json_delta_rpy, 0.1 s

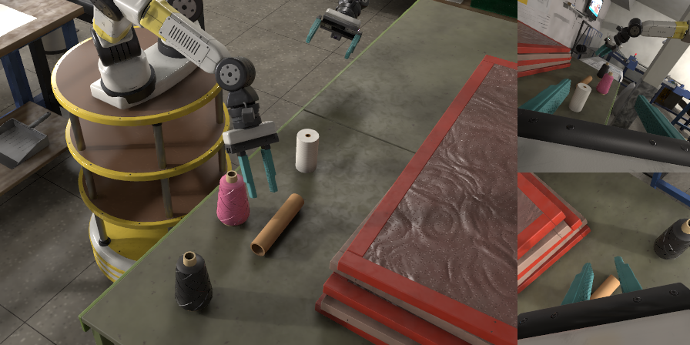R 769 -404 212, 49 -32 -81, -54 -84 1, 38. L 600 186 235, 21 -97 -7, -95 -22 23, 110. Camera 1331 -1234 1158, -42 61 -67, 82 57 0

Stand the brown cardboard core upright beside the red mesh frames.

{"right": {"position": {"x": -0.8, "y": 2.5, "z": -2.7}, "rotation": {"roll": -0.7, "pitch": 0.8, "yaw": 1.6}, "grip": 0.34}}
